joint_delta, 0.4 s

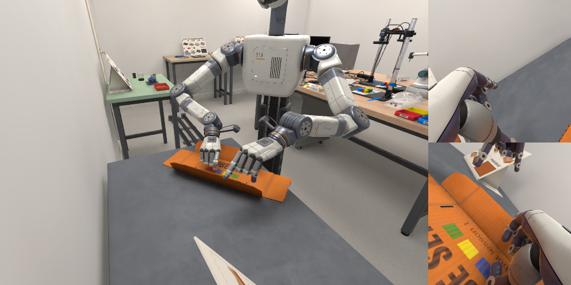R joints 50 34 -77 98 -1 -39 66, 615 -26 867, 44 21 -87, 78 40 48, 19, tips 16 24 106, 17 72 107, 6 43 74, -10 40 66, -21 39 60. L joints 50 29 -43 80 47 -39 4, 735 123 972, 41 -23 -88, -77 43 -47, 70, tips 16 12 123, 15 -102 125, 6 -44 75, -10 -40 66, -21 -39 60. Torso joints 712. Camera 1233 314 1367, -77 -43 -47, -48 88 -1

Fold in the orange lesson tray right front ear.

R454488521470425532535511t504488500i500500500m500500500r500500500l500500500 L451498496482488557482500t500499500i500497500m500500500r500500500l500500500 T499
